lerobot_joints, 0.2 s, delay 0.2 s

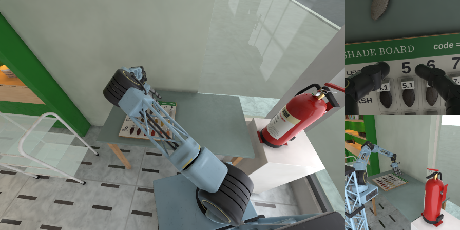R joints -39 69 -44 70 45 53 109, 892 215 82, 10 -6 -99, -47 -88 0, 39, tips 0 -32 176, 30 120 161, 0 30 178, -30 121 160. Torso joints 571. Camera 13 186 916, 61 -14 -78, -23 -97 0
{"j1.pos": -38.5, "j2.pos": 68.6, "j3.pos": -43.8, "j4.pos": 69.7, "j5.pos": 45.3, "j6.pos": 53.3, "j7.pos": 109.3, "grip.pos": 26, "thumb_x.pos": 0.0, "thumb_y.pos": -32.2, "thumb_z.pos": 175.8, "index_x.pos": 30.3, "index_y.pos": 120.3, "index_z.pos": 161.0, "middle_x.pos": 0.0, "middle_y.pos": 30.1, "middle_z.pos": 178.1, "ring_x.pos": -30.3, "ring_y.pos": 120.9, "ring_z.pos": 160.5, "t1.pos": 570.9}

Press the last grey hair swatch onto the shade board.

{"j1.pos": -39.0, "j2.pos": 77.3, "j3.pos": -53.2, "j4.pos": 58.0, "j5.pos": 45.2, "j6.pos": 52.1, "j7.pos": 127.7, "grip.pos": 26, "thumb_x.pos": 0.0, "thumb_y.pos": -32.2, "thumb_z.pos": 175.2, "index_x.pos": 30.3, "index_y.pos": 124.4, "index_z.pos": 157.7, "middle_x.pos": 0.0, "middle_y.pos": 30.3, "middle_z.pos": 178.0, "ring_x.pos": -30.3, "ring_y.pos": 124.1, "ring_z.pos": 157.4, "t1.pos": 571.5}
